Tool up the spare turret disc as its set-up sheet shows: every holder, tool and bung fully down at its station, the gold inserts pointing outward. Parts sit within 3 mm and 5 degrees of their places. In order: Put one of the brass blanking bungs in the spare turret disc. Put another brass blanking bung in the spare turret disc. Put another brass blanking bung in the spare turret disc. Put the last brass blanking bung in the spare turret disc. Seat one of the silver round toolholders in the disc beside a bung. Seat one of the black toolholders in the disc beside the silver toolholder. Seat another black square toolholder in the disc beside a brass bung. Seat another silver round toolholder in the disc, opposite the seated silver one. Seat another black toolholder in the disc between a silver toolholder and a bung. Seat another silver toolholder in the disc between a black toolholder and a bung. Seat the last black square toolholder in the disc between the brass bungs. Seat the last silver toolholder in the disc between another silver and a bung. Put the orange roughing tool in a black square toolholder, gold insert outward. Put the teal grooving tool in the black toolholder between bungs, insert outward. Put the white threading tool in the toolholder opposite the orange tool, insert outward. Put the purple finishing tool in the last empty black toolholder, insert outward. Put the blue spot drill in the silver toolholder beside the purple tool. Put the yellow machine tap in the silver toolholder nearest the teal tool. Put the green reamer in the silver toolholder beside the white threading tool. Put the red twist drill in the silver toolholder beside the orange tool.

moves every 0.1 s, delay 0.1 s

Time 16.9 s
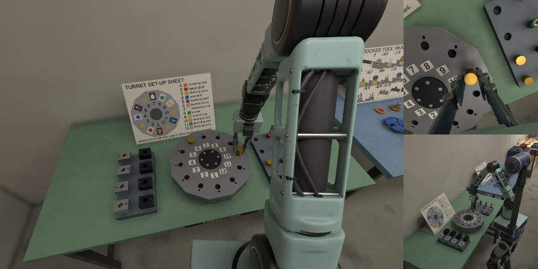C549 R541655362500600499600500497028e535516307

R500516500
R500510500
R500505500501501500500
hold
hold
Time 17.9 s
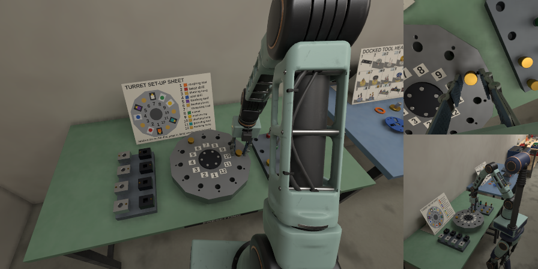C549 R541661362500600500600500496040e535519311

R500498500
R500497500
R500495500
R500488500
R501481500500500500503
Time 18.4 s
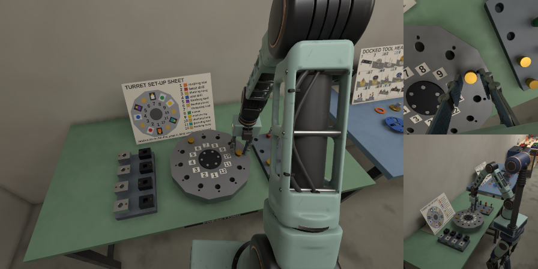C549 R541659362500600500600500496040e535518310

R506480499
R513483498
R526488496
R538493495
R547502494
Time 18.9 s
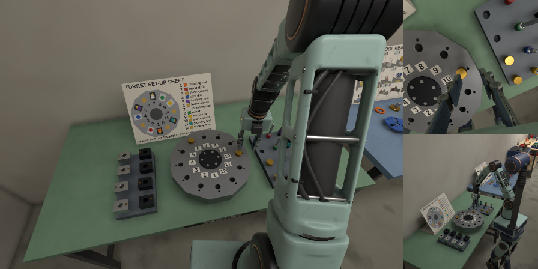C549 R549650361500600500600500496043e538513304

R552512494
R548526494
R541535494
R527532496
R516522498
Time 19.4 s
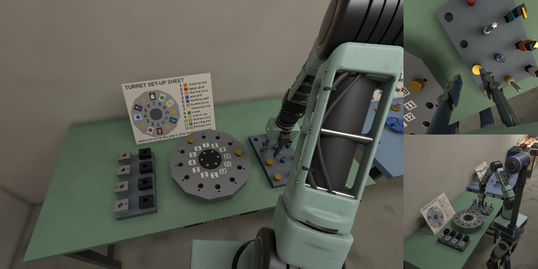C549 R573661357499600499600501496043e552519309

R507510499
hold
R500500500
hold
R500502500
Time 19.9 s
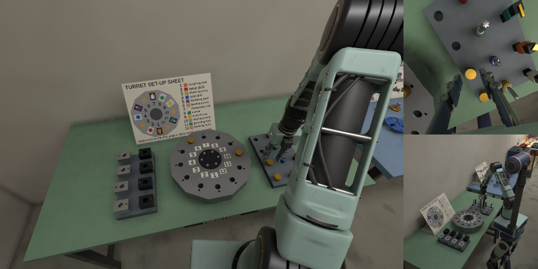C549 R576665357500600500600500496043e555523312

R499508500
R499515500499500500500
R500516500
R500513500
R500507500
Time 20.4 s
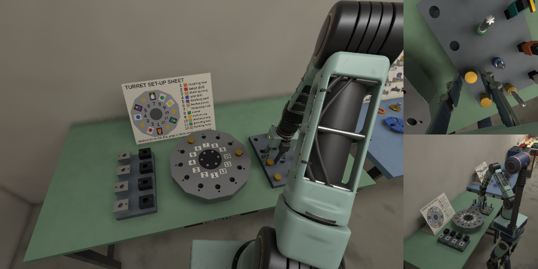C549 R576671357500600499600500496043e556526315

R500502500
hold
R500499500500500500474
R500500500
hold
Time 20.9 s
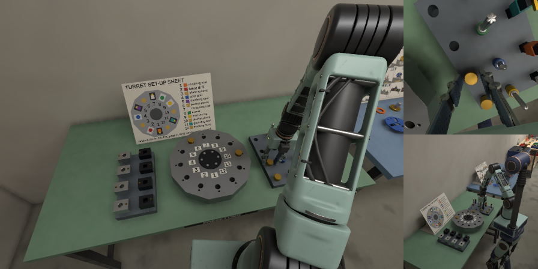C549 R576672357500600499600500496036e557527316

hold
hold
hold
R500496500
R500489500
R500478500
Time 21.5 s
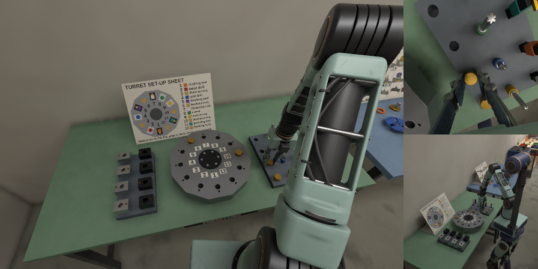C549 R576672357500600499600500496028e556527316

R499470499
R494465497
R487464493
R476467486
R464471480
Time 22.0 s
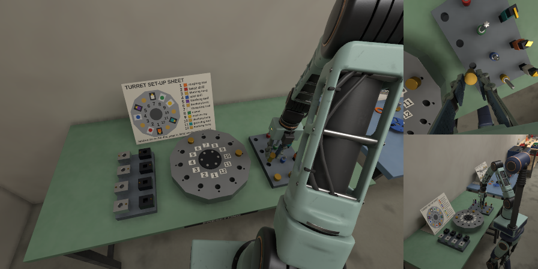C549 R573656356500600499600500496028e551517306

R454478475
R449486472
R447494470
R449500471
R454506474
